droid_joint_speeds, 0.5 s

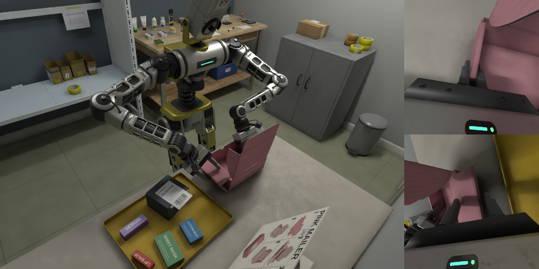R joints 69 76 -92 112 -87 31 -145, 442 -245 931, 41 52 -75, -1 -81 -58, 56. L joints 68 18 -99 107 -151 84 -83, 443 6 889, 58 -2 -81, -1 -100 2, 9. Torso joints 466. Base. Camera 927 -754 1684, -58 53 -62, 65 76 4

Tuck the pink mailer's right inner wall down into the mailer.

[-0.10, -0.16, 0.04, 0.32, -1.48, 0.14, 1.35, 0.49, 0.00, 0.00, 0.01, 0.00, 0.01, -0.01, 0.00, 0.93, 0.000, 0.000, 0.000, 0.000]
